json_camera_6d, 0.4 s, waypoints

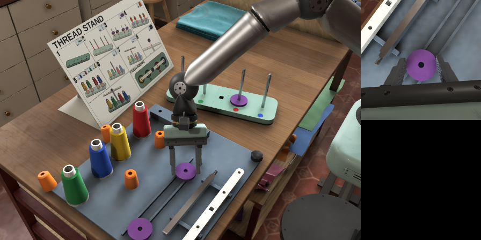R 15 134 926, 3 98 19, -100 4 -6, 55. Base. Camera 762, 1 -73 -68
{"arm": {"position": [0.015, 0.134, 0.926], "rotation": [0.062, 0.190, -0.980, -0.998, 0.039, -0.056], "gripper": 0.055}, "base": [0.000, 0.000, 0.000]}

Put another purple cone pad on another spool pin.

{"arm": {"position": [0.015, 0.132, 0.924], "rotation": [0.058, 0.190, -0.980, -0.998, 0.034, -0.052], "gripper": 0.045}, "base": [0.000, 0.000, 0.000]}
